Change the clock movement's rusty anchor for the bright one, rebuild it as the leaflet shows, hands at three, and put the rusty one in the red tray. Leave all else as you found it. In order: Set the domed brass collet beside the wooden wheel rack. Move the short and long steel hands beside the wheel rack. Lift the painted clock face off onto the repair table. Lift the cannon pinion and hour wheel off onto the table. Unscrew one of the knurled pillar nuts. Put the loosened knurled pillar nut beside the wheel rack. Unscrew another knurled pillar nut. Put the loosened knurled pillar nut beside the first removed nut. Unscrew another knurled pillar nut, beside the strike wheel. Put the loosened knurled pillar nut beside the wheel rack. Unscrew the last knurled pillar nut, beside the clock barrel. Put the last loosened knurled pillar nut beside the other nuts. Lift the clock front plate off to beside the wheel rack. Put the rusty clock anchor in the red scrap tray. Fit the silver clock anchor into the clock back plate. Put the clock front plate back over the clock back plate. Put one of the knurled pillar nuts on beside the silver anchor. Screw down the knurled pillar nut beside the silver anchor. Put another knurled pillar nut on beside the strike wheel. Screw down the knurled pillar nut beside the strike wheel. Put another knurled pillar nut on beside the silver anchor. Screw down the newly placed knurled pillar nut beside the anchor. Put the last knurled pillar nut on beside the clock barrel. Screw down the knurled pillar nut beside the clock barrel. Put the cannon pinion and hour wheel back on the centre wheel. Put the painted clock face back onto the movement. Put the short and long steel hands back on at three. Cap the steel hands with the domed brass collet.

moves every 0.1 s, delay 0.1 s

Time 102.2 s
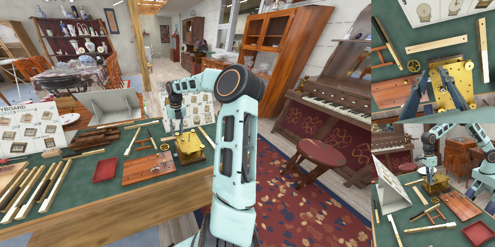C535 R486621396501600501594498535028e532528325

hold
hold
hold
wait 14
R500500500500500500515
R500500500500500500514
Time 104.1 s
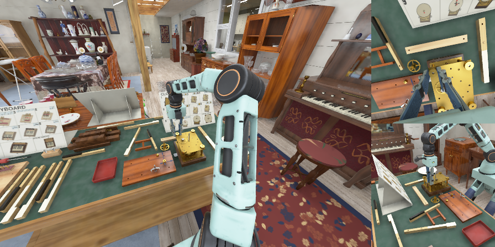C535 R486621396501600501594498535025e532528325

hold
hold
hold
hold
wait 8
R500500500500507500500
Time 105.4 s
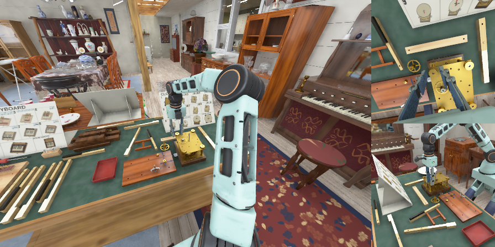C535 R486621396501600501594498535039e532528325

R500500500500519500500
R500500500500528500500
R500500500500530500500
R500500500500530500500
R499500500500530500500
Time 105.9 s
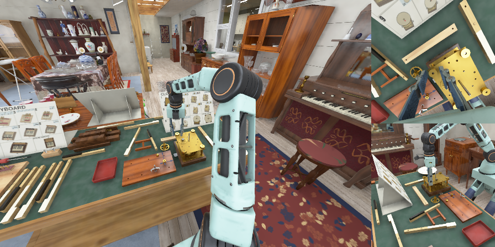C535 R486621397501600500600499493039e529526324

R500500500500531500500
R500500500500530500500
R500500500500530500500
R500500500500530500500
R501500500500530500500
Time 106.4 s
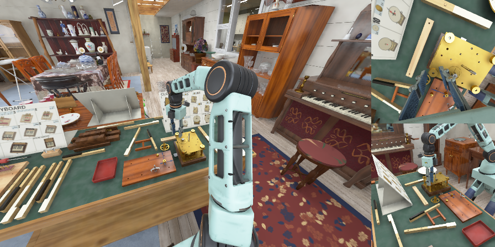C535 R486621397501600499583499444039e525525322

R500500499500530500500
R500500500500530500500
R500500500500530500500
R501500500500530500500
R500499500500530500500
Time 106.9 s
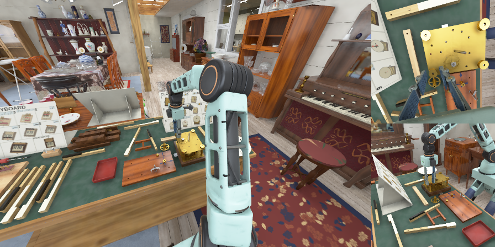C535 R486621398500600499533499406039e521523321

R500500501500530500500
R499500500500530500500
R500500500500530500500
R500500500500530500500
R500500501500530500500
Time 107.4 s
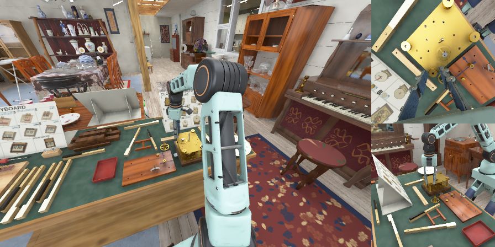C535 R487621398500600499476499403039e518522320

R500500500500530500500
R500500499500530500500
R500500500500530500500
R500500500500530500500
R500500500500530500500
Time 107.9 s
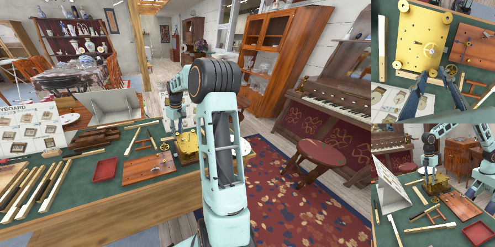C535 R487621398499600499426499432039e514522319

R500500499500530501500
R500500500500523500500
R500500500500511500500
hold
hold
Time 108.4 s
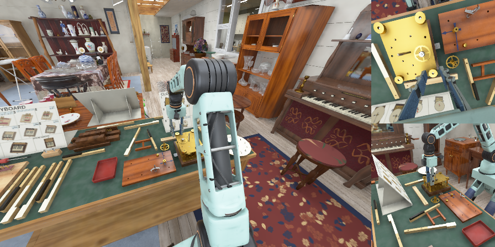C535 R488621397498600500406498466039e512521318

hold
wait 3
R500500500500500500461
hold
hold
hold
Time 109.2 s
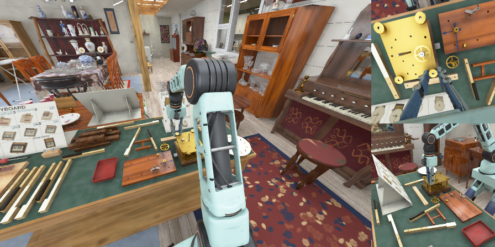C535 R488621397498600500406498465026e512521318

hold
hold
hold
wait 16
R500500500500496500500
R500500500500490500500
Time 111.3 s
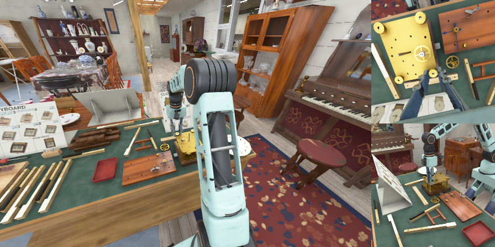C535 R488621397498600500407498464025e512521318

R500500500500486500500
R500500500500485500500
R500500500500485500500
R500500500500485500500
R500500500500485500500
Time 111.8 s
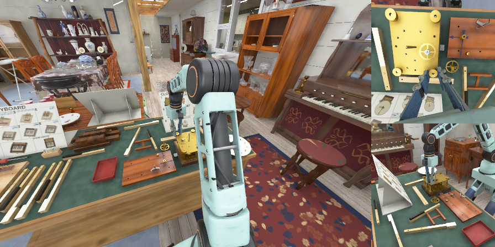C535 R487621397498600500419498441025e513522318

R500500500500485500500
R500500500500485500500
R500500500500486500500
R500500500500485500500
R500500500500485500500
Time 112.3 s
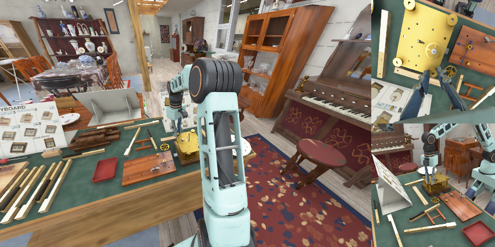C535 R487621398499600499439498421025e515522319

R500500500500485500500
R500500500500485500500
R500500500500485500500
R500500500500485500500
R500500500500485500500
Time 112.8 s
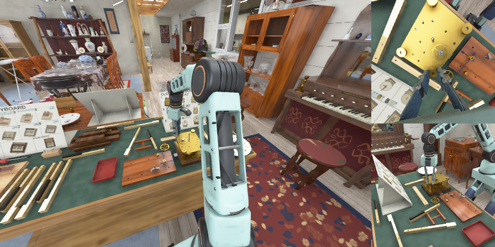C535 R487621398499600499462498408025e516522319

R500500500500485500500
R500500500500489500500
R500500500500494500500
hold
hold
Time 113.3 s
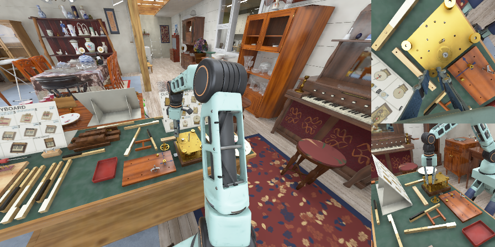C535 R487621398499600498484498401025e518522320

R500500500500498500500
R500500500500485500500
R500500500500471500500
R500500500500465500500
R500500500500464500500
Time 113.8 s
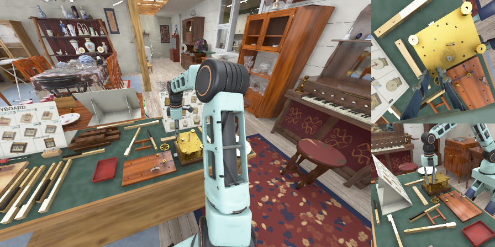C535 R487621398500600498513498401025e519523320

R500500500501463500500
R500500500501463500500
R500500500500464500500
R499500500500464500500
R500500500500464500500
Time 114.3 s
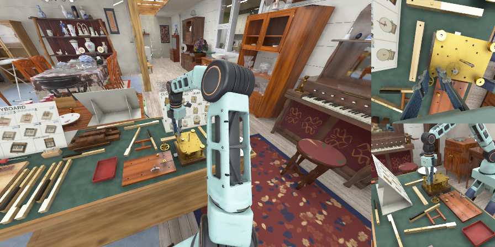C535 R486621397501600499574499433025e523524322

R500500500500464500500
R500500500500463500500
R499500500500463500500
R499500500500464500500
R500500500500464500500
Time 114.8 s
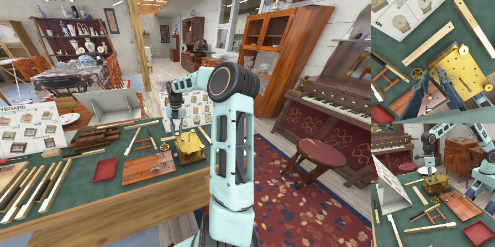C535 R486620397502600500600498496025e527525323

R500500500500466500500
R500500500500479500500
hold
R500500500500499500500
hold
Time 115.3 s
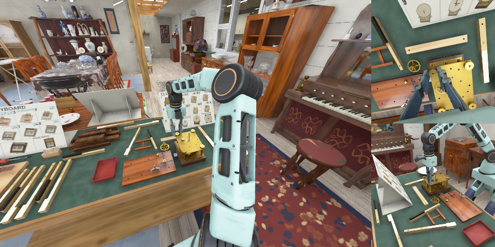C535 R486620396501600500594499535025e530527325

hold
hold
R500499500
hold
hold
R500498500
hold
R500500500
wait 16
R500500500500500500515
R500500500500500500514
hold
hold
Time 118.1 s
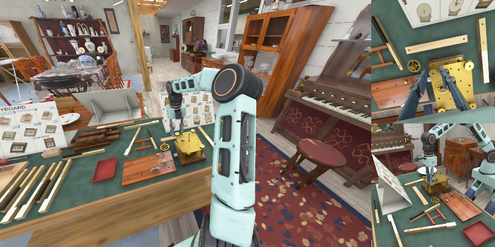C535 R486620397501600500594499535039e530527325

hold
hold
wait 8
R500500500500505500500
R500500500500517500500
R500500500500526500500
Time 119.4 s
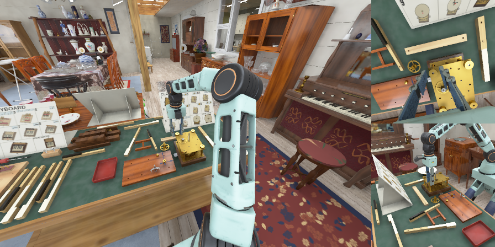C535 R486620397501600500596499529039e530527325

R500500500500530500500
R500500500500531500500
R500500500500530500500
R500500500500530500500
R500500500500530500500
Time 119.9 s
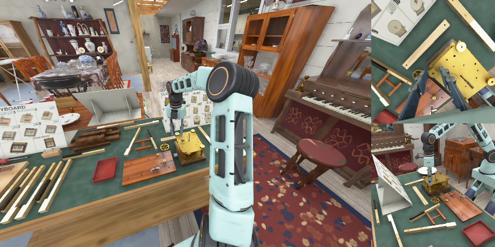C535 R486621397501600499596499472039e526525323

R500499499500530500500
R499499499500530500500
R500500500500529500500
R500501501500530500500
R500500500500530500500
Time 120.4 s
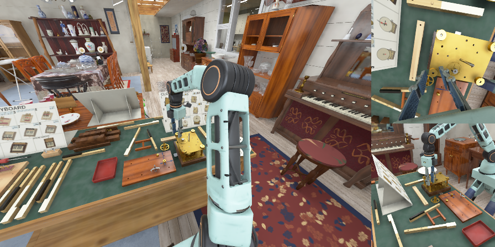C535 R486621397500600499565499424039e523524321

R499499500500530500500
R501500500500530500500
R500500500500530500500
R500500500500530500500
R500500500500530500500
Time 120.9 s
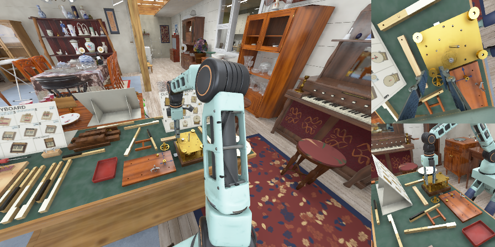C535 R486620398500600499513499401039e519522320

R501500500500530500500
R500500500500530500500
R500500500500531500500
R500500500500530500500
R500500500500530500500
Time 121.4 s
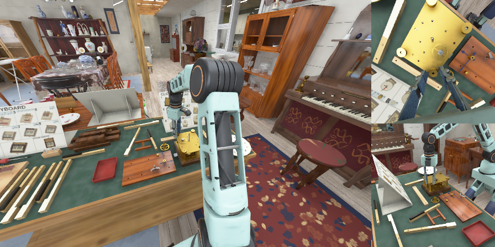C535 R487620398499600499456499410039e515522319

R500500500500530500500
R499500500500530500500
R500500500500530500500
R500500500500530500500
R500500500500526500500
